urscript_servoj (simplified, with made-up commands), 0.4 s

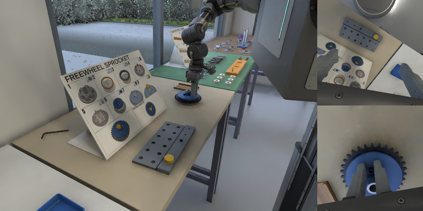R joints 86 67 -125 128 -59 -24 -17, 311 -404 930, 0 0 -100, 30 95 0, 15. L joints 138 6 -87 120 -69 45 -147, 316 17 1345, 0 0 -100, 0 100 0, 110. Torso joints 877. Base. Camera 296 588 1358, 17 -87 -45, -98 -19 0
right: servoj([1.4976, 1.1635, -2.1805, 2.2394, -1.0227, -0.4245, -0.3017])
right: rq_move(219)
left: servoj([2.4130, 0.1132, -1.5137, 2.0864, -1.1965, 0.7825, -2.5571])
left: rq_move(0)
set_torso([0.877])
set_base([0.000, 0.000, 0.0000])

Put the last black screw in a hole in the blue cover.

right: servoj([1.5577, 1.1755, -2.1645, 2.2970, -1.0940, -0.3925, -0.2577])
set_base([0.000, 0.000, -0.0001])
